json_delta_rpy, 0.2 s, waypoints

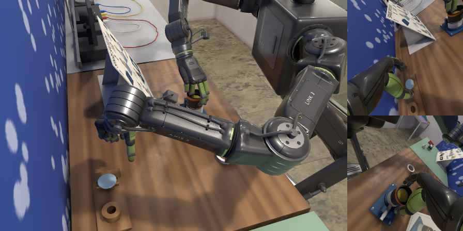R 329 24 92, 0 0 -100, -41 91 0, 75, tips 16 0 124, 24 90 126, 6 90 125, -10 41 59, -22 40 54. L 548 317 152, 0 0 -100, -41 91 0, 66, tips 15 -6 124, 24 -87 126, 7 -88 125, -10 -40 66, -21 -39 59. Base. Camera 464 843 658, -6 -78 -62, -100 8 0

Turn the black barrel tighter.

{"right": {"position": {"x": 0.1, "y": 0.2, "z": 0.2}, "rotation": {"roll": 0.4, "pitch": 0.0, "yaw": 0.5}, "thumb": {"thumb_x": -1.0, "thumb_y": 1.7, "thumb_z": 0.0}, "index": {"index_x": -0.1, "index_y": 2.6, "index_z": -0.2}, "middle": {"middle_x": 0.0, "middle_y": 1.2, "middle_z": 0.0}, "ring": {"ring_x": 0.0, "ring_y": -0.7, "ring_z": 4.7}, "little": {"little_x": 1.1, "little_y": -1.0, "little_z": 4.0}}, "left": {"position": {"x": 0.0, "y": 0.1, "z": -0.1}, "thumb": {"thumb_x": 0.0, "thumb_y": -0.3, "thumb_z": 0.0}, "index": {"index_x": 0.0, "index_y": 0.2, "index_z": 0.0}, "middle": {"middle_x": 0.0, "middle_y": -0.1, "middle_z": 0.0}, "ring": {"ring_x": 0.0, "ring_y": -0.8, "ring_z": 0.0}, "little": {"little_x": 0.3, "little_y": -0.1, "little_z": -0.8}}, "base": {"forward": 0.1, "left": 0.2, "turn_left": 0.0}}
